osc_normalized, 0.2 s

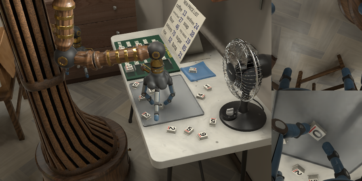R 344 -445 783, 0 0 -100, 84 -55 0, 44, tips 0 -32 179, 146 0 158, 0 32 179, -146 0 157. L 198 419 567, 0 0 -100, 0 -100 0, 195, tips 0 110 179, 110 0 179, 0 -110 179, -110 0 179. Base. Camera -242 -1572 1774, 31 75 -58, 90 -44 -8

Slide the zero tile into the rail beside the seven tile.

[-0.003, 0.001, -0.030, 0.000, 0.000, 0.000, 0.55, 0.000, 0.000, 0.000, 0.000, 0.000, 0.000, 0.000, 0.000, 0.000, 0.000, 0.000, 0.000, 0.000, 0.000, 0.000, 0.000, 0.000, 0.000, -1.00, 0.000, 0.000, 0.000, 0.000, 0.000, 0.000, 0.000, 0.000, 0.000, 0.000, 0.000, 0.000, 0.000, 0.000, 0.000]
